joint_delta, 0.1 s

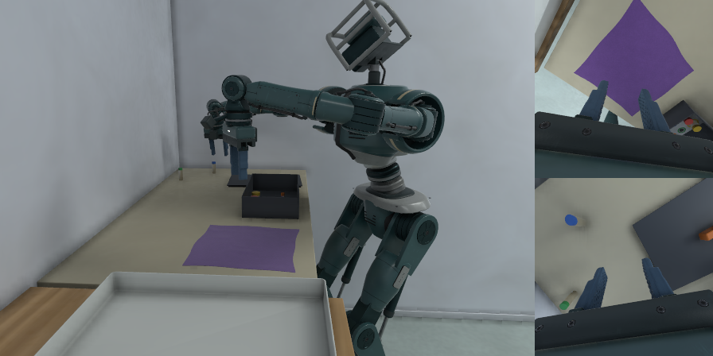R joints 76 84 -75 77 -100 97 -55, 369 -621 944, -13 -13 -98, -73 68 0, 52. L joints 98 26 -86 69 -86 100 -136, 560 159 1045, 0 0 -100, 0 -100 0, 45. Torso joints 379. Base. Camera 895 1083 1284, -39 -88 -25, -91 41 0

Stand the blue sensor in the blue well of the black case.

R499486510386482470306500 L500499500498500500499500 B500500500
